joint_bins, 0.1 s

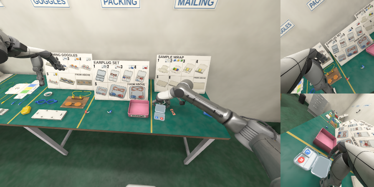R joints 44 40 -46 99 73 -62 -31, 644 -108 35, 10 1 -100, 16 99 2, 46, tips 12 7 133, 16 91 131, 7 47 71, -11 45 64. L joints 26 75 8 131 73 -99 44, 525 424 356, 0 0 -100, -100 0 0, 104, tips 9 10 133, 25 -112 135, 6 -113 135, -11 -113 131. Torso joints 673. Base. Head 3 43. Camera 138 6 627, 73 4 -68, 6 -100 0

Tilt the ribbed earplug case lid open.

126 130 128 132 125 131 121 77 128 128 128 128 128 128 128 128 128 128 128 128 128 128 128 128 128 128 128 255 128 128 128 128 128 128 128 128 128 128 128 128 128 128 128 128 128 128
